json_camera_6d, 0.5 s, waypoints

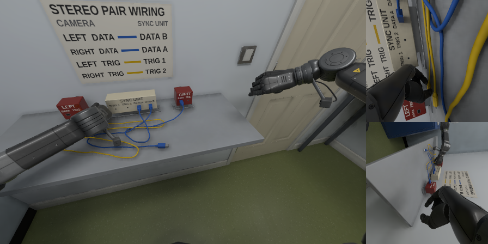R 299 -116 547, -19 8 98, -97 14 -20, 10, tips 15 29 124, 15 64 125, 6 43 74, -10 40 66, -22 39 60. L -380 0 573, -78 29 56, -29 63 -72, 0, tips 15 -38 124, 16 -60 126, 6 -44 72, -10 -40 64, -21 -39 57. Base. Camera 396, 2 -76 -65
{"right": {"position": [0.299, -0.116, 0.547], "rotation": [0.157, 0.986, -0.050, -0.969, 0.144, -0.202], "gripper": 0.010, "thumb": [0.015, 0.029, 0.124], "index": [0.015, 0.064, 0.125], "middle": [0.006, 0.043, 0.074], "ring": [-0.010, 0.040, 0.066], "little": [-0.022, 0.039, 0.060]}, "left": {"position": [-0.380, 0.000, 0.573], "rotation": [0.557, 0.725, 0.406, -0.287, 0.627, -0.724], "gripper": 0.000, "thumb": [0.015, -0.038, 0.124], "index": [0.016, -0.060, 0.126], "middle": [0.006, -0.044, 0.072], "ring": [-0.010, -0.040, 0.064], "little": [-0.021, -0.039, 0.057]}, "base": [0.000, 0.000, 0.000]}

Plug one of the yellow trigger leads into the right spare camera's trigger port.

{"right": {"position": [0.299, -0.116, 0.547], "rotation": [0.157, 0.986, -0.049, -0.969, 0.145, -0.201], "gripper": 0.010, "thumb": [0.015, 0.029, 0.124], "index": [0.015, 0.064, 0.125], "middle": [0.006, 0.044, 0.074], "ring": [-0.010, 0.040, 0.066], "little": [-0.021, 0.039, 0.059]}, "left": {"position": [-0.376, -0.018, 0.555], "rotation": [0.558, 0.728, 0.399, -0.286, 0.619, -0.731], "gripper": 0.000, "thumb": [0.017, -0.047, 0.121], "index": [0.017, -0.048, 0.123], "middle": [0.006, -0.044, 0.066], "ring": [-0.010, -0.041, 0.058], "little": [-0.021, -0.040, 0.053]}, "base": [0.000, 0.000, 0.000]}
